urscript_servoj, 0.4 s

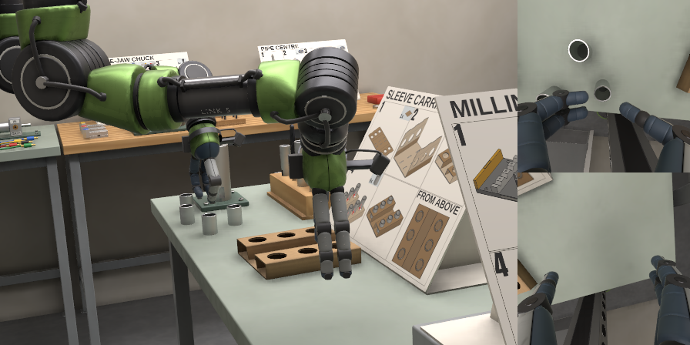R joints 37 -6 98 39 -102 78, 378 -358 961, 0 0 -100, -34 -94 0, 126, tips 0 -75 145, 12 74 147, -12 74 147. L joints 4 -9 93 40 -91 80, 390 167 918, 0 -1 -100, -8 -100 1, 39, tips 0 29 129, 12 -27 131, -12 -27 131. Torso joints 845. Base. Camera -78 -1244 1284, 37 90 -21, 92 -39 -6
servoj([0.6397, -0.1088, 1.7151, 0.6800, -1.7814, 1.3675]) # right
rq_move(0) # right
set_thumb([0.000, -0.075, 0.145]) # right
set_index([0.012, 0.074, 0.147]) # right
set_middle([-0.012, 0.074, 0.147]) # right
servoj([0.0612, -0.1559, 1.6319, 0.6996, -1.5934, 1.3986]) # left
rq_move(177) # left
set_thumb([0.000, 0.029, 0.129]) # left
set_index([0.012, -0.027, 0.131]) # left
set_middle([-0.012, -0.027, 0.131]) # left
set_torso([0.845])
set_base([0.000, 0.000, 0.0000])

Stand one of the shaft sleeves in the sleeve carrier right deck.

servoj([0.6395, -0.1129, 1.7219, 0.6775, -1.7827, 1.3697]) # right
rq_move(1) # right
set_thumb([0.000, -0.076, 0.146]) # right
set_index([0.012, 0.073, 0.147]) # right
servoj([0.0636, -0.1605, 1.6374, 0.6949, -1.5962, 1.3977]) # left
rq_move(178) # left
